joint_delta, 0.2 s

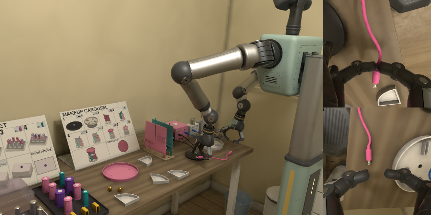R joints 61 14 -110 111 -67 -46 160, 311 11 855, 16 12 -98, 91 36 20, 22, tips 0 -21 129, 23 103 129, 0 19 130, -23 102 129. L joints 67 62 -124 124 -41 -41 118, 276 288 836, 8 1 -100, -94 33 -7, 1, tips 0 10 129, 23 -77 145, 0 -8 131, -23 -78 145. Torso joints 884. Base. Camera -628 1398 1492, 72 -64 -27, -65 -76 6

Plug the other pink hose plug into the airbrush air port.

R480475493468498482515501t500500500i500500500m500500500r500500500 L500501500500501500499499t500495497i500499500m500508495r500500500 B500500500
